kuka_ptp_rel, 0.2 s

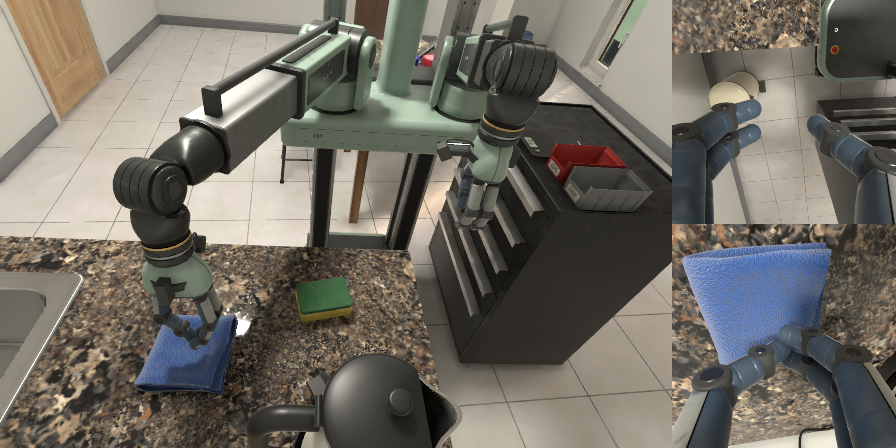R joints 22 93 201 9 -83 -108, 679 -385 981, 22 7 -97, 7 99 9, 0, tips 0 -4 144, 12 4 146, -12 4 146. L joints -15 107 55 0 -107 9, 490 52 1084, 0 0 -100, -99 11 0, 37, tips 0 28 145, 12 -26 146, -12 -27 147. Torso joints 681. Camera 974 -220 1503, -72 7 -69, 2 100 8

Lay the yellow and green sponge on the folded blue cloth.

R: PTP_REL {A1 -0.68, A2 0.30, A3 -5.6, A4 -0.70, A5 -0.32, A6 3.27}
R: SET_thumb({thumb_x 0.0, thumb_y -7.9, thumb_z 2.3})
R: SET_index({index_x 0.0, index_y 8.7, index_z 1.6})
R: SET_middle({middle_x 0.0, middle_y 7.6, middle_z 1.7})
